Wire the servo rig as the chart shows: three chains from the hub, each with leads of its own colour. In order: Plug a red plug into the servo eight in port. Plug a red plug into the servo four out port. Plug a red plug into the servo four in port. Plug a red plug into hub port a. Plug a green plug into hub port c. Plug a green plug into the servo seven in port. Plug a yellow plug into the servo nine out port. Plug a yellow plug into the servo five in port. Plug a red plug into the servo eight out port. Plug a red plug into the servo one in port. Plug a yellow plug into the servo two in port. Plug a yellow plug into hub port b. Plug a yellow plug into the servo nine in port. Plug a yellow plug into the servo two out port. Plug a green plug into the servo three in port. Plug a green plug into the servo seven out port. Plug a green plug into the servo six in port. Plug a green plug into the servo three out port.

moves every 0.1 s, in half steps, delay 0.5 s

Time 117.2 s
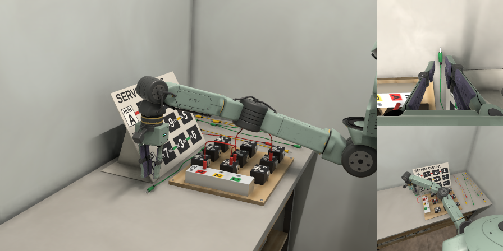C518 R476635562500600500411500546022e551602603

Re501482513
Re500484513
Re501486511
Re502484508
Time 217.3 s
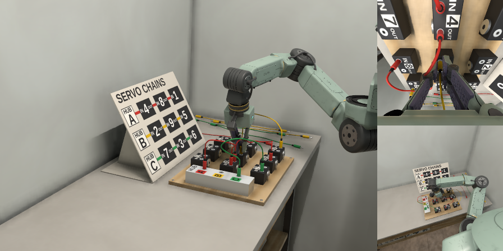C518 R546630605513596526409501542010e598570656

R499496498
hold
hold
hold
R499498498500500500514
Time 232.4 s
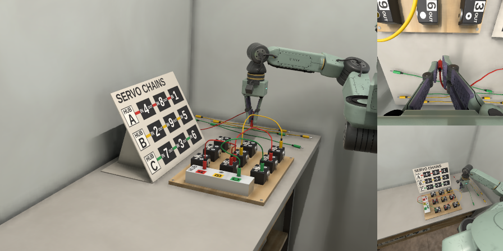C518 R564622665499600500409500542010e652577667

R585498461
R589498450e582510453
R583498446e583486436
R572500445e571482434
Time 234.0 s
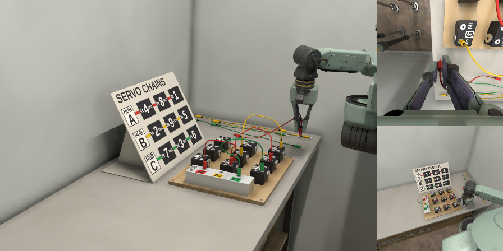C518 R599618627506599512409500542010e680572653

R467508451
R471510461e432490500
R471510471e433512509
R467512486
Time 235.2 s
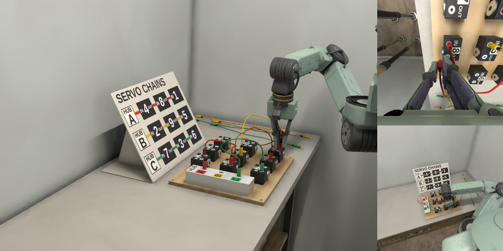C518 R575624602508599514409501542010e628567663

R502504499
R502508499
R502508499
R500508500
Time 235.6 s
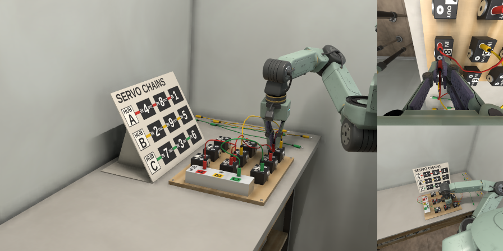C518 R572625604507599514409501542010e627567663

R500508500
R500508500
R500510500
R500510500
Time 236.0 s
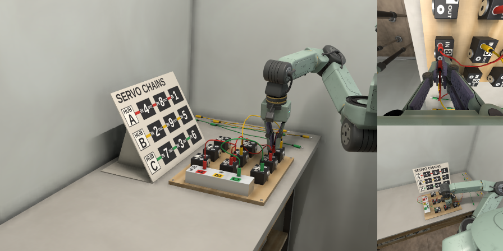C518 R572626603507599514409500542010e627567663

R500508500
hold
hold
R500508500
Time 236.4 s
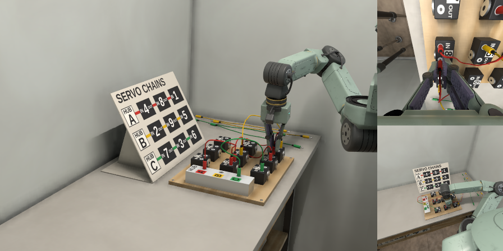C518 R572627603507599514409501542010e627568664

R500514500
R501518502
R501520502
R502518499e493518508
R502520499e487528510
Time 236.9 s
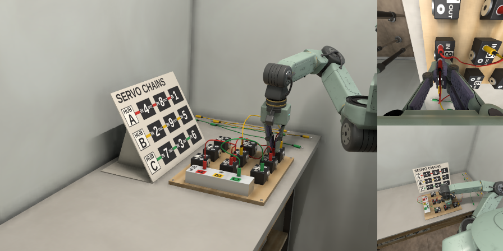C518 R572628603507599514409500542010e626568664

R500522500e488532512
Re491532513
hold
hold
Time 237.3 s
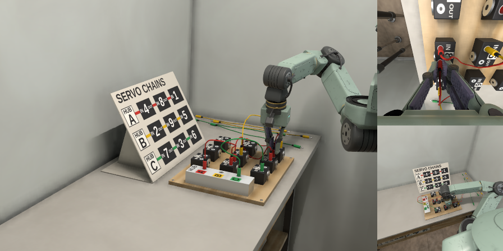C518 R572630603507599515409500542010e626569664

R503510501
R502500499
R502498499
hold
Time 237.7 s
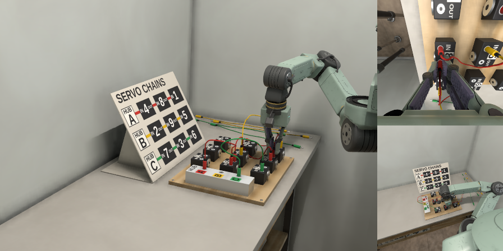C518 R572630603507599515409500542010e623573665

hold
hold
R501500502499500498514
R501500502499500498506
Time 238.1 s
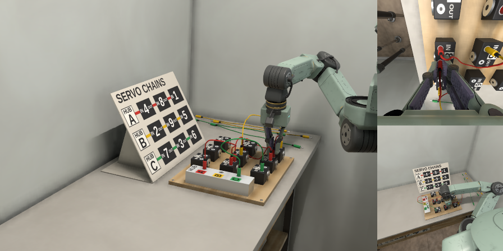C518 R572630603507599515409500542010e623573666

R500500500500500500500
R500500500
R503500501500500500506
R508498507
R512496512
R510496508
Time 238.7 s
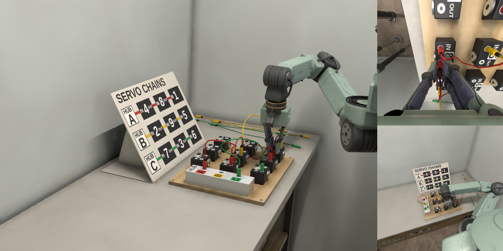C518 R573629603507599514409501542016e624574666

hold
hold
hold
R498484501
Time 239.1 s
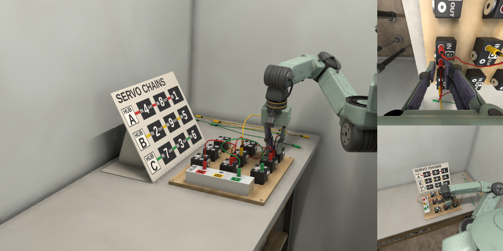C518 R574629604507599514409501542022e626574666

R498466501
R498460501
R499460498
R500458500498502501500
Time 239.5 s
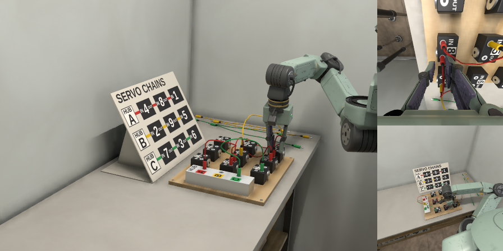C518 R575629605507599514409501542022e627574667

R501458502496504502500
R503452505495506503500
R504450509493508503500
R506456513493512503500
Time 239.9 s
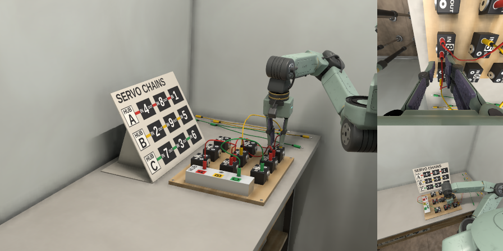C518 R574622605507599514409500542022e627572666

R503466516494514505500
R503478521495518504500
R503484525496524502500
R503488530498528501500
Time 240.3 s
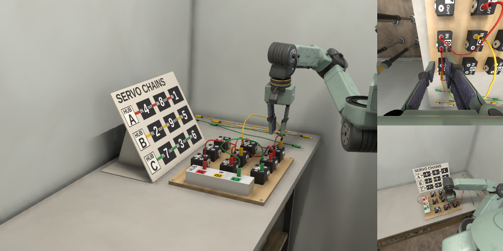C518 R575610606505599510411500546022e631570665

R501488535499528503500
R499488545499530503500
R497490550499532503500
R496494553499532503500
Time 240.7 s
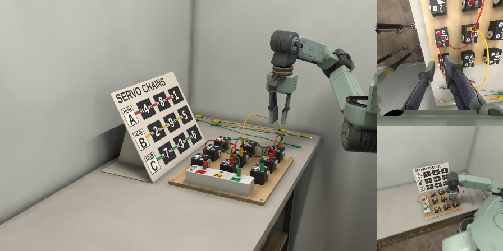C518 R576604611503600505419500558022e638570665

R495494555498532501500
R494494558498534501500
R494496558499536503500
R494496553500536504500
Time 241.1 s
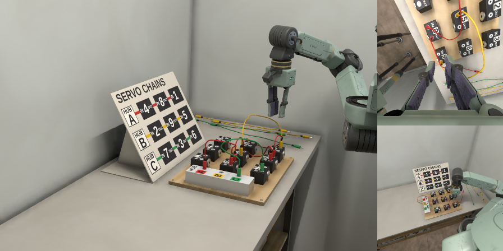C518 R576602619503600503432499573022e643570665

R491496553500536504500
R492500550501536502500
R494502549500538500500e508500498
R494502545500538500500
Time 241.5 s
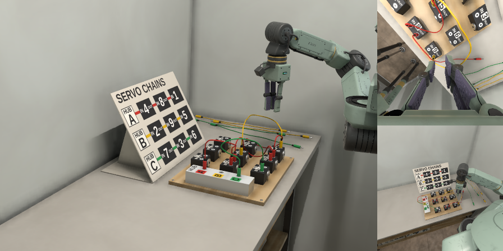C518 R574601632502600501455500590022e651571664

R493504543501538502500
R492508541503538501500
R491510542502538499500e495508504
R491514542500536500500
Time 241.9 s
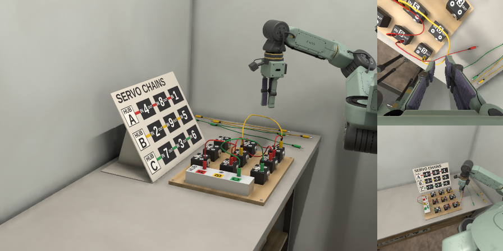C518 R573600642500600500479500598022e655570663

R490518540500536500500
R492518535502534499500
R491518533503534501500
R488520532501532502500
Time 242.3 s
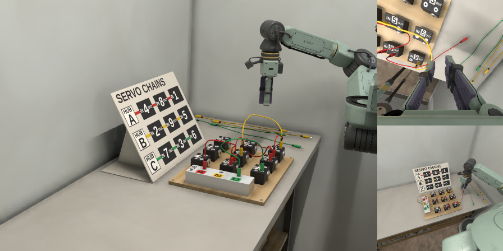C518 R571602653500600500511500599022e655570663

R490520531500532500500
R491520528500530500500
R491520528501528502500
R491524528501528502500
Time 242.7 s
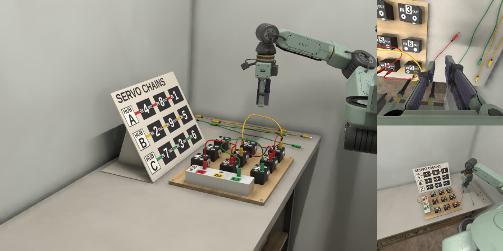C518 R569605660501600500534500594022e655571663

R490528527500528500500
R490532527502526499500
R490538527502524499500
R492540521500522500500
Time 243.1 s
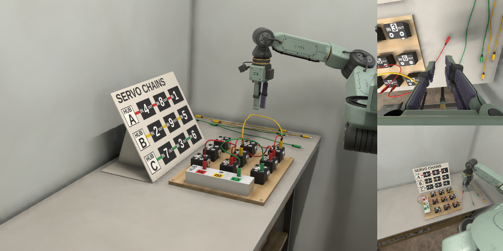C518 R567610667500600500555500583022e654570663

R492540517501522502500
R493540514501522502500
R496538511501520502500
R498538505500514500500
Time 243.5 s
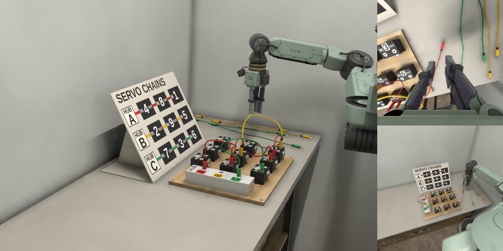C518 R565616673501600500571500570022e653571664

R498538501500506500500
R499540498
R500536500
R502522499
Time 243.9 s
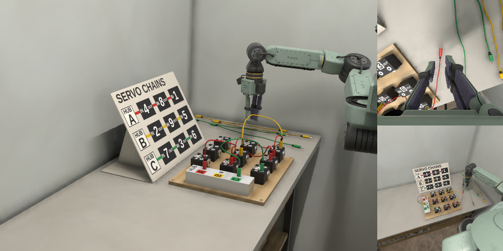C518 R563625676500600500582500557022e652574665

hold
hold
hold
R500506500500502500500
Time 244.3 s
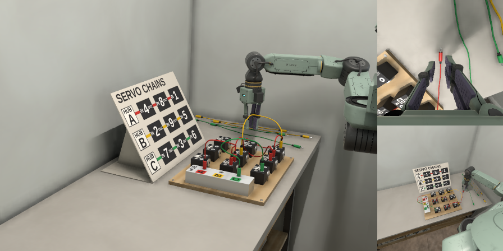C518 R563634677500600500585500553022e653577666

R500516500
R501524497500502500500
R501526497
R502528499500502500500
R502526499
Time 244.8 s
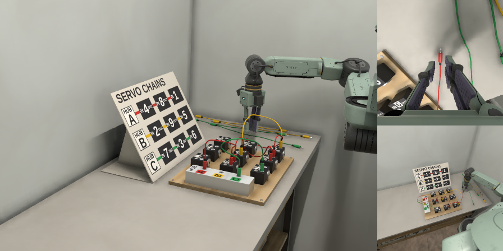C518 R563636677500600500585500553022e653578667

R502522499
R502518499
R500510500
hold
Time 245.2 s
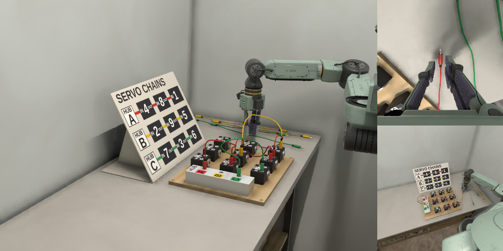C518 R563640676500600500585500552022e653580667

hold
R498500501
R496502500500500500486
hold
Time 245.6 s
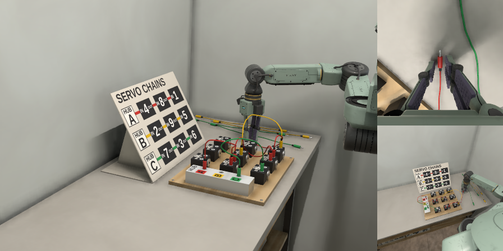C518 R564646676500600500586500552022e654582668

hold
hold
hold
hold
hold
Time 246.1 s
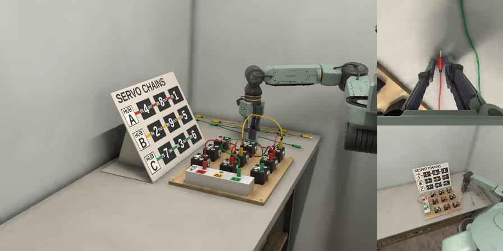C518 R563646676500600500586500552019e653582668

hold
hold
hold
R500486500501494502500
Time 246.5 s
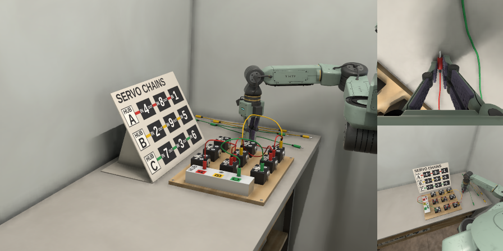C518 R563646676500600500586500552010e653582668

R501472497501486502500
R501472497502482499500
R501484497501482497500
R499490498499480498500
R498494496499478498500
R498496496499478498500
R497496497499478498500
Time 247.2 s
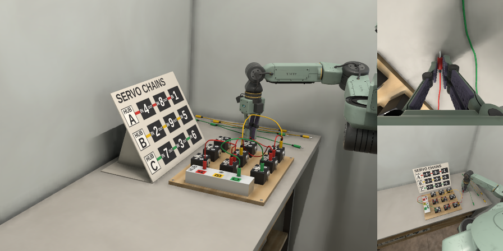C518 R563642676499600500582500557010e654581668

R497496497499476498500
R496498495499474498500
R496498495498472496500
R496498495498472496500
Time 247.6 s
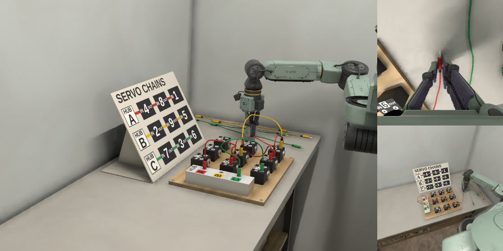C518 R563640675501600501572499569010e653581668

R495498494499470498500
R496496495499468498500
R494496496499468498500
R493498494498466496500
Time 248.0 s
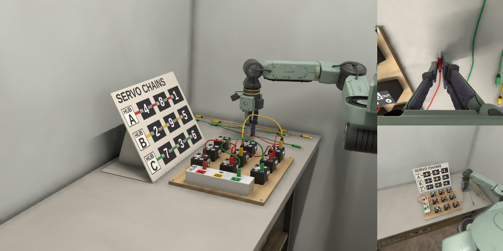C518 R562639674502600500558499582010e651581668

R492500493500466496500
R492500493501464497500
R493500494499464498500
R494500492498464496500
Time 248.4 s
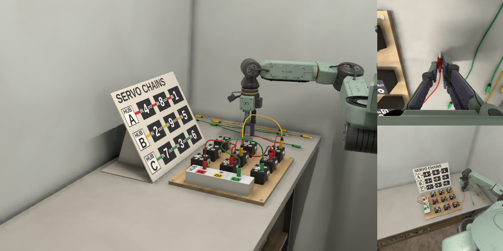C518 R561639673504600500534499594010e649583669

R493500490498462496500
R494500492498462496500
R496498491502462495500
R495498489504464494500
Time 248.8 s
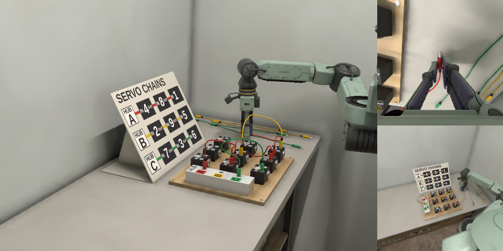C518 R560638672506600501511498599010e646583670

R495500489506464493500
R496502491506466493500
R495500489506466493500
R495500489506466493500
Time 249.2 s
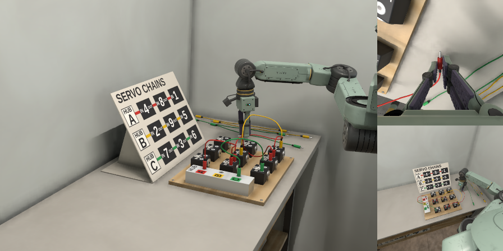C518 R558638670509600502482499598010e643585670

R496502491504468494500e487504501
R498504490504470494500
R495506489504470494500
R495504489504472494500
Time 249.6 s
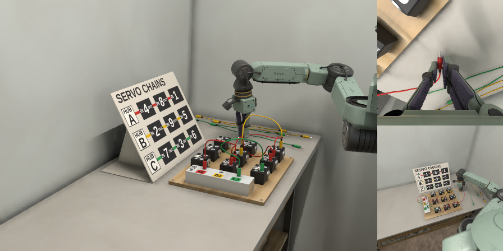C518 R557638668512599509456497590010e640584670

R495504489505474496500
R496504491505476496500
R496504491505476496500
R496504491505476496500
